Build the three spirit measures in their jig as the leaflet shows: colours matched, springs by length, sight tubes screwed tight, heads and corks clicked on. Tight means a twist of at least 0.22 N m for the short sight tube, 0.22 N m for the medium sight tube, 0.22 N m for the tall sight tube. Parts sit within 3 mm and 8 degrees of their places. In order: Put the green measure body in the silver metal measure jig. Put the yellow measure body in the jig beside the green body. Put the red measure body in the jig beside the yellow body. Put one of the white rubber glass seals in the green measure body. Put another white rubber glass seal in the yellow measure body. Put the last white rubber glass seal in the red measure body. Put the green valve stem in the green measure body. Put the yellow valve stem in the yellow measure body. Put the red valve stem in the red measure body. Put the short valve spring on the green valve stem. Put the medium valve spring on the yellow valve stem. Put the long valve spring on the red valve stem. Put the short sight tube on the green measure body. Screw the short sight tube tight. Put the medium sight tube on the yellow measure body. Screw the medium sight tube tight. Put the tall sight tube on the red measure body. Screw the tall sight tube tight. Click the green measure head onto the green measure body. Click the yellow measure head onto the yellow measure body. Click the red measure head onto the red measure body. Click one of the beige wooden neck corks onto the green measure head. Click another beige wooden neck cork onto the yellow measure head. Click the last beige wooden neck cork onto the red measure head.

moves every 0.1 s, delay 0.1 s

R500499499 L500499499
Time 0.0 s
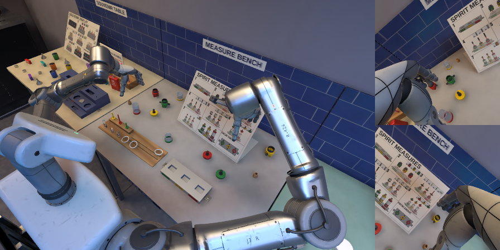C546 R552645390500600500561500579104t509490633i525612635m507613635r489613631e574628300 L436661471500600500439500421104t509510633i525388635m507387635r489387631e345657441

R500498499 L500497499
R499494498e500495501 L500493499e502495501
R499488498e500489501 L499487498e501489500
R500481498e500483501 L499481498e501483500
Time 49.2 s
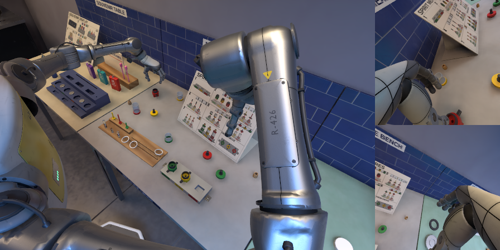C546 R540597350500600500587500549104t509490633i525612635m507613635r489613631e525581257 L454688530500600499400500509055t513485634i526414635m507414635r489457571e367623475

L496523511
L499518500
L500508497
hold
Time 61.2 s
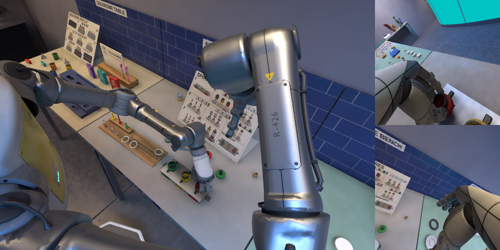C546 R540597349500600500587500549104t509490633i525612635m507613635r489613631e525581257 L516707366499600498459502591024t515471634i526431635m506430635r489454560e432651434

Lt497483495i499509497m500508497
Lt499496499i500502499m500502499
Lt500501500i500499500m500499500
hold
Li499499500
Lt500501500m500499500
Lt499504500i500497500m500497500
Lt499507500i500492500m500492500r500502504
Lt499509500i500488500m500489500r500501506
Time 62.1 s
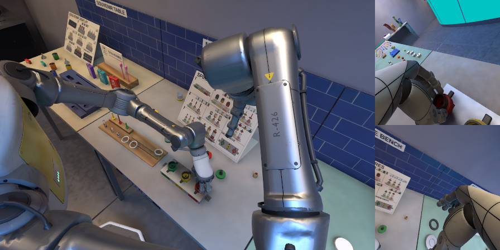C546 R540597349500600500587500549104t509490633i525612635m507613635r489613631e525581257 L516707366499600498459502591031t515474634i526427635m506426635r489454560e432651434

Lt499509500i500489500m501490500r500501506
Lt499505500r500501506
L498499500r500501505
hold
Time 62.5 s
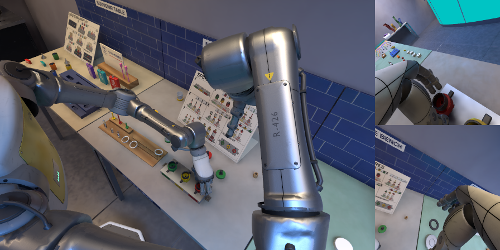C546 R540597349500600500587500549104t509490633i525612635m507613635r489613631e525581257 L516707367499600498459502591053t513484634i526414635m507415635r489456567e432651434

hold
L499497500r500500501
L499489500
L499481500
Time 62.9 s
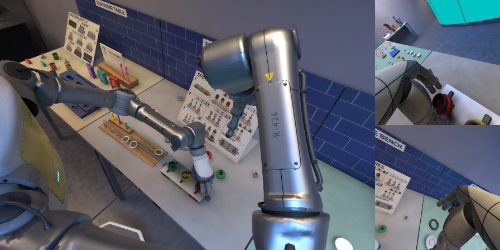C546 R540597349500600500587500549104t509490633i525612635m507613635r489613631e525581257 L516707366499600498459502591054t513484634i526414635m507414635r489456571e432651434

L499479501
L498482501
L498489501
hold
